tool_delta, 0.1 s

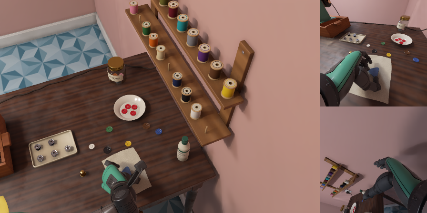R 135 692 82, -14 9 99, 99 4 14, 96, tips 15 -12 123, 21 106 124, 4 106 125, -13 107 122, -28 104 102. L -101 958 422, 31 82 48, 84 -1 -54, 30, tips 16 -16 107, 16 -78 108, 6 -44 74, -10 -40 65, -22 -40 58. Camera 983, 1 82 58, 100 -1 0

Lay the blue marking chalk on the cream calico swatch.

R500500500 L504500457500504500501t500500500i500500500m500500500r500500501l501501502
